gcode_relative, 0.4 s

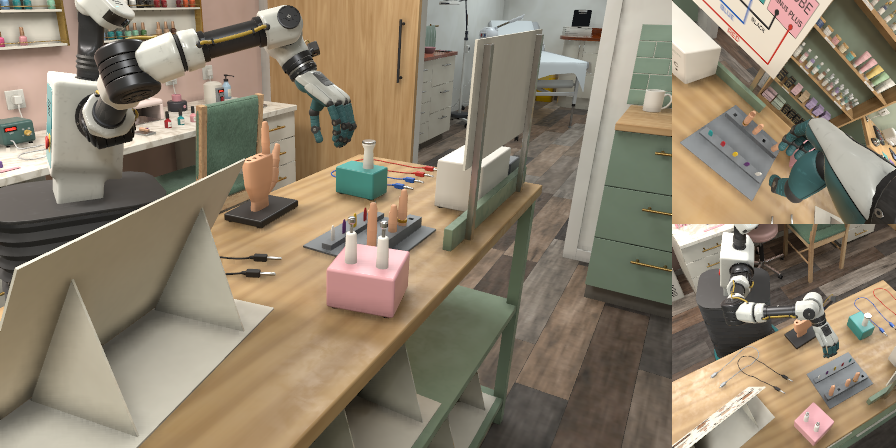R 433 -581 231, -2 -1 -100, 57 -82 0, 38, tips 15 20 124, 22 73 125, 4 74 125, -13 74 122, -27 76 109. Base. Camera -127 -1580 503, 46 80 -38, 87 -50 1

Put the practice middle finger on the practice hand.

G91 G1 X15.4 Y-77.5 Z-33.3 A0.7 B-0.4 C-4.8 S38.3
